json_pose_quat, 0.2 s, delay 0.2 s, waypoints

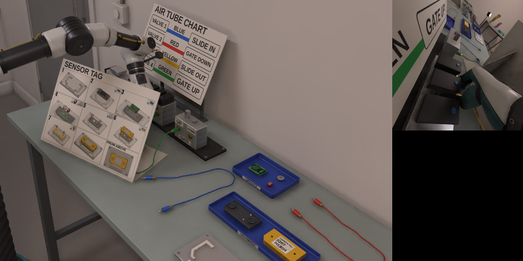R 373 -644 924, 0 -1 -100, -87 -49 1, 6, tips 10 35 124, 25 54 126, 4 57 126, -10 43 56, -22 41 51. Base. Camera -1194 -923 1858, 84 5 -54, 8 -100 4
{"arm": {"position": [0.373, -0.644, 0.924], "rotation": [0.005, 0.863, -0.505, 0.002], "gripper": 0.006, "thumb": [0.010, 0.035, 0.124], "index": [0.025, 0.054, 0.126], "middle": [0.004, 0.057, 0.126], "ring": [-0.010, 0.043, 0.056], "little": [-0.022, 0.041, 0.051]}, "base": [0.000, 0.000, 0.000]}

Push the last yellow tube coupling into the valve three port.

{"arm": {"position": [0.373, -0.644, 0.925], "rotation": [0.004, 0.872, -0.489, 0.008], "gripper": 0.000, "thumb": [0.018, 0.061, 0.114], "index": [0.021, 0.042, 0.121], "middle": [0.005, 0.045, 0.120], "little": [-0.021, 0.041, 0.052]}, "base": [0.000, -0.001, 0.000]}
